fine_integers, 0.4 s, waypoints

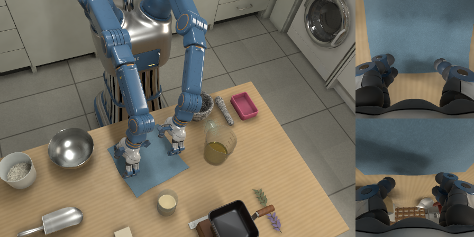R 686 -266 50, 14 -39 -91, 98 15 8, 70, tips 0 -47 116, 15 46 118, -15 46 118. L 661 -72 50, 14 -39 -91, -98 -15 -8, 69, tips 0 47 116, 15 -45 118, -15 -45 118. Camera 1215 -388 1238, -46 28 -84, 40 91 9
68619,-26648,5000,18115,20799,-2890,7001,0,-4710,11619,1527,4552,11751,-1527,4551,11751,66119,-7193,5047,21725,-18966,5392,6896,0,4650,11620,1523,-4505,11752,-1518,-4505,11752

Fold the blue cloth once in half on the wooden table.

68602,-26641,2955,18139,20640,-2976,7078,0,-4737,11619,1527,4618,11751,-1528,4618,11751,66174,-7091,2919,21723,-18993,5511,6895,0,4726,11532,1523,-4514,11762,-1517,-4514,11762
